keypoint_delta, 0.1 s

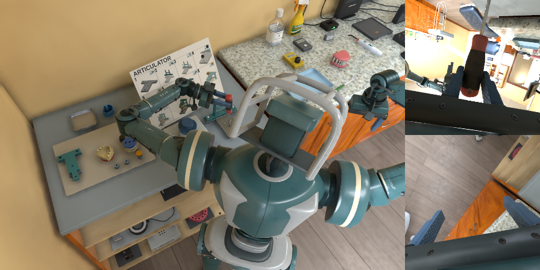R 556 831 673, 0 100 0, -97 0 25, 110. L 116 931 877, 96 22 -19, 20 0 98, 32. Base. Camera 1119, 0 80 60, 100 -1 0

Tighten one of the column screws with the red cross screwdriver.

R500500500 L502502502499500494500500503 B500500500
